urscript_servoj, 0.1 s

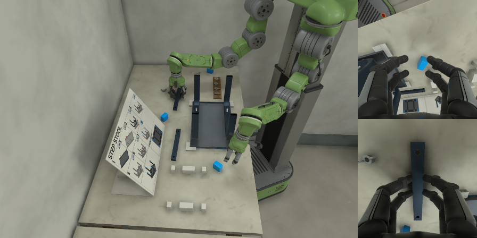R joints 6 -1 43 62 131 132 -27, 520 -245 870, 0 0 -100, -89 45 0, 18, tips 19 -16 147, 18 18 146, -18 17 146, -18 -17 146. L joints 24 -18 67 65 66 -142 -97, 472 328 952, 13 -12 -98, 67 74 0, 37, tips 18 27 146, 18 -27 146, -18 -27 146, -18 27 146. Torso joints 763. Base. Camera 892 895 1874, -22 -67 -71, -94 35 -4
servoj([0.1061, -0.0176, 0.7568, 1.0846, 2.2935, 2.3036, -0.4795]) # right
rq_move(220) # right
set_thumb([0.019, -0.016, 0.147]) # right
set_index([0.018, 0.018, 0.146]) # right
set_middle([-0.018, 0.017, 0.146]) # right
set_ring([-0.018, -0.017, 0.146]) # right
servoj([0.4226, -0.3182, 1.1774, 1.1390, 1.1457, -2.4808, -1.6930]) # left
rq_move(179) # left
set_thumb([0.018, 0.027, 0.146]) # left
set_index([0.018, -0.027, 0.146]) # left
set_middle([-0.018, -0.027, 0.146]) # left
set_ring([-0.018, 0.027, 0.146]) # left
set_torso([0.763])
set_base([0.000, 0.000, 0.0000])

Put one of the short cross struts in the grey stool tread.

servoj([0.1031, 0.0709, 0.7622, 1.0139, 2.2682, 2.3424, -0.5026]) # right
rq_move(250) # right
set_thumb([0.019, 0.008, 0.135]) # right
set_index([0.018, -0.015, 0.129]) # right
set_middle([-0.018, -0.015, 0.129]) # right
set_ring([-0.018, 0.014, 0.130]) # right
servoj([0.4220, -0.3158, 1.1759, 1.1374, 1.1447, -2.4799, -1.6932]) # left
rq_move(178) # left
set_ring([-0.018, 0.026, 0.146]) # left
set_base([0.000, 0.000, -0.0002])
